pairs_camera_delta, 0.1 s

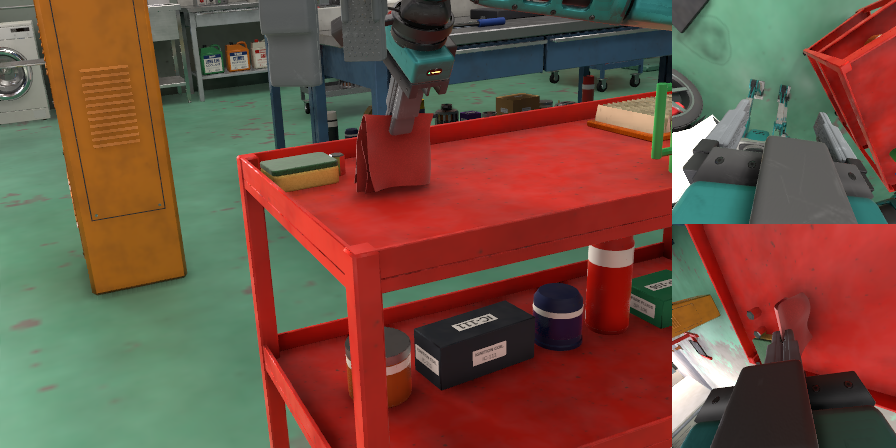R 79 -129 898, -11 67 73, 35 71 -61, 5. L -2 -106 443, 7 94 33, 40 -33 85, 94. Camera 1094, -7 -94 -33

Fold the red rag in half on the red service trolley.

R: position x=+0 y=+0 z=-1 rotation rx=+0.1 ry=+0.0 rz=+0.0 grip=-1
